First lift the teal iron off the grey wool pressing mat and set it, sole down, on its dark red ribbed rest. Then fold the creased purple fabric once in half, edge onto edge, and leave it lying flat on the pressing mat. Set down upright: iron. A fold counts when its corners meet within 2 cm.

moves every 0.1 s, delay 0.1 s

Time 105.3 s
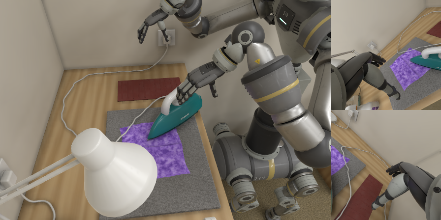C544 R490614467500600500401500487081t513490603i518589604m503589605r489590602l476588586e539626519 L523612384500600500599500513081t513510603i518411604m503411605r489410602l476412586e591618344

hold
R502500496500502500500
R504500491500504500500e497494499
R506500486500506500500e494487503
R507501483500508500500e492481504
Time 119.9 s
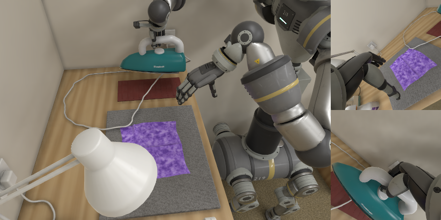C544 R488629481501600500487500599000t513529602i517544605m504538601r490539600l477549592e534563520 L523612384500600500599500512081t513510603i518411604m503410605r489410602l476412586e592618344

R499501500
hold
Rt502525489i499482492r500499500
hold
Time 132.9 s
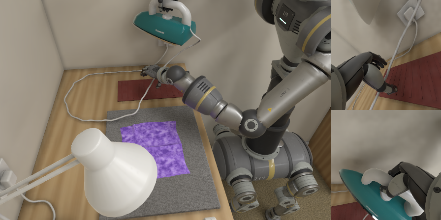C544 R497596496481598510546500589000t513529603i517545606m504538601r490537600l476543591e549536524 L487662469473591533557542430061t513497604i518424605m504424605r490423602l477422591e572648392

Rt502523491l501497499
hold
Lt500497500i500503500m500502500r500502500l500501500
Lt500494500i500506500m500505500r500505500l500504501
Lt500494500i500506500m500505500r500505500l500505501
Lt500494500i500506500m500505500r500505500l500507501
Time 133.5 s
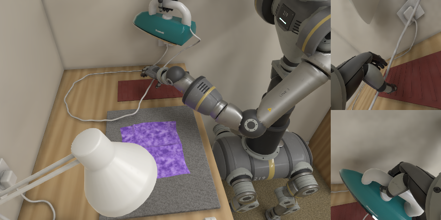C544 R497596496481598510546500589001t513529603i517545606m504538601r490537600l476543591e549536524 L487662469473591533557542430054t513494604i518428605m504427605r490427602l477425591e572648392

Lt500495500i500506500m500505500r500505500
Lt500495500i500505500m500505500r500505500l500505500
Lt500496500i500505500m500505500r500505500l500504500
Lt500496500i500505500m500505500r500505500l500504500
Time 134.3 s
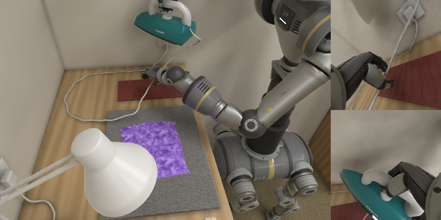C544 R497596496481598510546500589001t513529603i517545606m504538601r490537600l476543591e549536524 L487662469473591533557542430030t513483604i518440605m504440605r490439602l477437592e572648392

Lt500496500i500504500m500505500r500505500l500504500
Lt500496500i500504500m500505500r500505500l499504500
Lt500496500i500504500m500505500r500505500l499504500
Lt500496500i500504500m500505500r500505500l500505500
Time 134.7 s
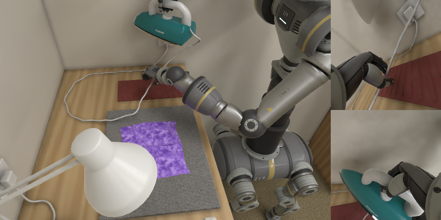C544 R497596496481598510546500589001t513529603i517545606m504538601r490537600l476543591e549536524 L487662469473591533557542430019t513478604i517446605m504447605r490446602l477443592e572648392

Lt500496500i500504500m500505500r500505500l500506500
Lt500496500i500504500m500505500r500505500l500506500
Lt500496500i500505500m500505500r500505500l500506500
Lt499496500i500505500m500505500r500505500l500506500
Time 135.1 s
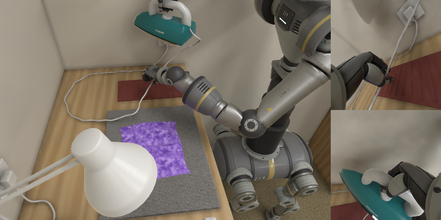C544 R497596496481598510546500589001t513529603i517545606m504538601r490537600l476543591e549536524 L487662469473591533557542430010t513474604i517450605m504452606r490452602l477449592e572648392

Lt499496500i500505500m500505500r500505500l500506500
Lt500495500i500505500
Lt500495500i500505500m500504500r500504500l500503500
Lt500495500i500505499m500505500r500505500l500505500
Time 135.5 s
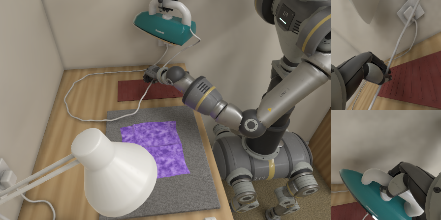C544 R497596496481598510546500589001t513529603i517545606m504538601r490537600l476543591e549536524 L487662469473591533557542430000t513468605i518456606m504458606r490457602l477456592e572648392

Lt500494500i500506498
Lt501493499
Lt500492499i500503499
Lt501491497i499504499m500503498
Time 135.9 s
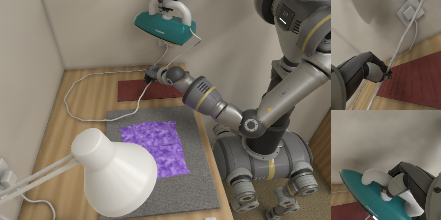C544 R497596496481598510546500589001t513529603i517545606m504538601r490537600l476543591e549536524 L487662469473591533557542430000t512467606i518457606m504461606r490462602l477460592e572648392

Lt501485494i499508497m500505497
Lt502481492i498512495
hold
hold
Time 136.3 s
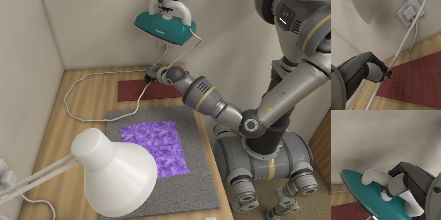C544 R497596496481598510546500589001t513529603i517545606m504538601r490537600l476543591e549536524 L487662469473591533557542430000t511464605i518458605m503462605r490462602l477460592e572648392

hold
Lm501504498
Lt503484494
L503499497
L505499494
L506499492500499500500
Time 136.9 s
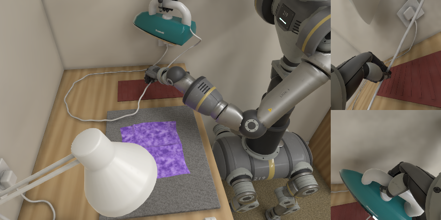C544 R497596496481598510546500589001t513529603i517545606m504538601r490537600l476543591e549536524 L488662468473591532557542430000t511463604i517458605m503462605r490462602l477460592e573649391

L506499491
L507499490499499500500
L508498488
L510498486500499499500
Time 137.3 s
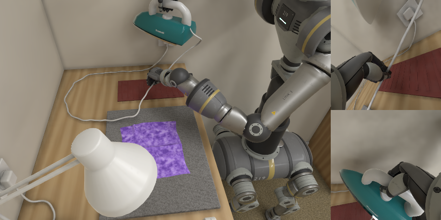C544 R497596496481598510546500589001t513529603i517545606m504538601r490537600l476543591e549536524 L491661464472591531558542430000t511463604i517458605m503462605r490462602l477460592e576649387

L511498485500499499500
R501497498499499499500 L511497484500499500500
R500498496 L512495482500499500500
R499498494500498499500 L513495480499499499500
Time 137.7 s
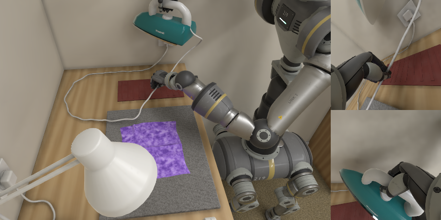C544 R497596496482598509546500589001t513529603i517545606m504538601r490537600l476543591e548537524 L495660457473591531560541432000t511463604i517458605m503462605r490462602l477460592e581650380

R499499493500498499500 L513495479499499499500
R499500494499497499500 L514494479500498500500
R499502495499497499500 L515494478500498500500
R499503495499497499500 L516492478
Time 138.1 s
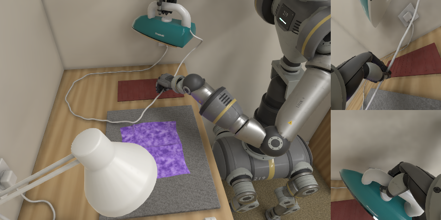C544 R496598494483598508542500591001t513528603i517545606m504538601r490537600l476543591e547538522 L501658449473592529562540433000t511463604i517458605m503462605r490461603l477460592e585649374

R499505494499497499500e498502494 L516492476500499499500
R498505494499497499500 L517492475499499499500
R498506494500497498500 L517491474499499499500
R498507495500496498500 L517489474500498500500
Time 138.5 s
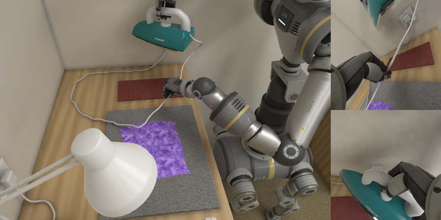C544 R495603491485599506538500593001t513528603i517545606m504538601r490537600l476543591e545540520 L508654436473592528564539434000t511463604i517458605m503462605r489461603l477460592e594647363

R498509496499496499500 L517490474500498500500
R498510496499497499500 L517490474
R498511497499497498500 L517489475500499499500
R499512497499497498500 L516489475
